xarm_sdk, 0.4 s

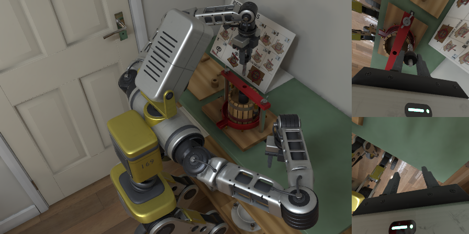R 331 -271 151, 0 0 -100, 69 -73 0, 58. L 503 138 275, 0 1 -100, 97 22 0, 31. Base. Camera -283 -771 1198, 31 62 -72, 85 -52 -9
right.set_servo_cartesian([330.7, -271.0, 151.0, -179.8, -0.1, 43.5])
right.set_gripper_position(451)
left.set_servo_cartesian([502.7, 137.7, 275.4, 180.0, -0.3, 103.0])
left.set_gripper_position(239)
base.move(0.0, 0.0, 0.0)

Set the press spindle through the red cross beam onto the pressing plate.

right.set_servo_cartesian([330.3, -271.2, 150.9, -179.8, -0.1, 43.5])
left.set_servo_cartesian([464.1, 87.3, 293.2, 179.6, 0.1, 118.1])
left.set_gripper_position(162)
